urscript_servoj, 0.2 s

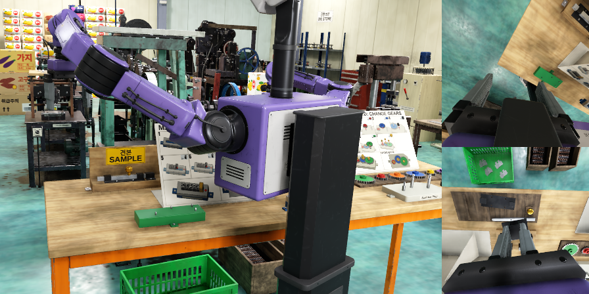R joints 115 69 74 73 -42 -122 -127, 522 -523 232, 1 0 -100, -15 -99 0, 21. L joints 162 59 36 89 -14 -130 64, 461 418 368, 0 0 -100, 0 -100 0, 94. Torso joints 774. Base. Camera -737 962 559, 71 -67 -23, -68 -73 5
servoj([2.0006, 1.2122, 1.2872, 1.2701, -0.7291, -2.1368, -2.2079]) # right
rq_move(199) # right
servoj([2.8194, 1.0350, 0.6236, 1.5502, -0.2376, -2.2652, 1.1106]) # left
rq_move(0) # left
set_torso([0.774])
set_base([0.000, 0.000, 0.0000])

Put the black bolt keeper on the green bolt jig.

servoj([2.1465, 1.2128, 1.2729, 1.4341, -0.5451, -2.3251, -2.0495]) # right
rq_move(255) # right
servoj([2.8200, 1.0360, 0.6238, 1.5509, -0.2383, -2.2649, 1.1107]) # left
set_base([0.000, 0.000, 0.0001])
